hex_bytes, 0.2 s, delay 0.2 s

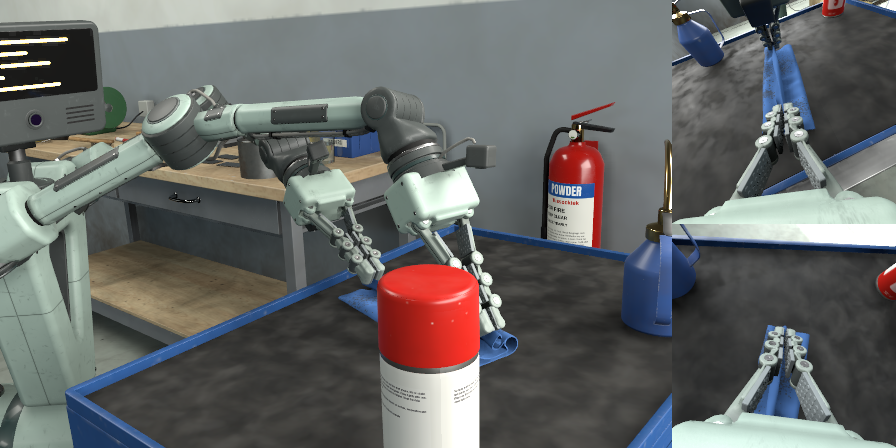R 134 292 653, 31 82 -49, -84 0 -54, 3. L 24 293 825, 44 53 -73, -85 0 -52, 2. Camera 331, -2 27 96, 100 6 0

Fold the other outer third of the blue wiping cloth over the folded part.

7F2819815800800800AA97EE827814800800800AB5
